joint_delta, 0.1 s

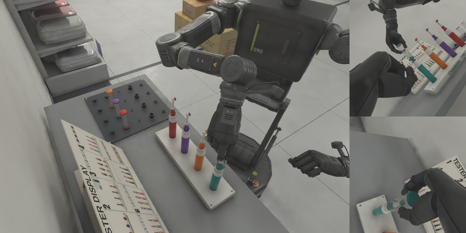R joints 84 11 -73 89 50 -83 54, 536 65 232, 1 1 -100, 94 33 1, 22, tips 15 27 124, 24 64 125, 6 64 125, -10 43 56, -22 42 51. L joints 13 82 -51 110 29 38 19, 388 250 117, 55 -57 -61, -25 58 -77, 0, tips 35 -65 102, 21 -42 64, 6 -40 64, -10 -38 59, -22 -37 55. Torso joints 278. Base. Camera 916 159 741, -57 -40 -72, -59 80 2

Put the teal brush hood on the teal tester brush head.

R500497499494502499497485t501511497i499495499m501494499r500499500l500500500 Lt500500499m500500500r500500500l500500500 B500500500
